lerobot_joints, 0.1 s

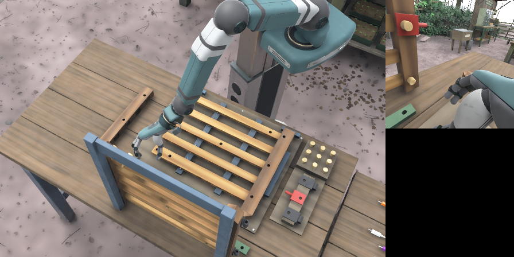R joints 97 62 96 -27 47, 13 -645 81, 40 -37 -84, -68 -73 0, 52, tips 15 13 124, 24 80 125, 6 80 125. Torso joints 797. Base. Camera 679 -924 1397, -43 31 -85, 59 81 0
{"j1.pos": 97.3, "j2.pos": 62.4, "j3.pos": 96.5, "j4.pos": -27.0, "j5.pos": 47.1, "grip.pos": 54, "thumb_x.pos": 15.4, "thumb_y.pos": 13.4, "thumb_z.pos": 124.2, "index_x.pos": 24.0, "index_y.pos": 80.2, "index_z.pos": 125.1, "middle_x.pos": 6.1, "middle_y.pos": 80.4, "middle_z.pos": 124.9, "t1.pos": 796.6, "forward.pos": 0.0, "left.pos": 0.0, "turn_left.pos": 0.0}

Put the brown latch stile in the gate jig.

{"j1.pos": 97.4, "j2.pos": 62.4, "j3.pos": 96.4, "j4.pos": -26.9, "j5.pos": 47.1, "grip.pos": 54, "thumb_x.pos": 15.5, "thumb_y.pos": 13.2, "thumb_z.pos": 124.2, "index_x.pos": 23.4, "index_y.pos": 80.1, "index_z.pos": 125.6, "middle_x.pos": 6.5, "middle_y.pos": 80.4, "middle_z.pos": 125.0, "t1.pos": 796.6, "forward.pos": 13.2, "left.pos": -0.7, "turn_left.pos": -6.7}
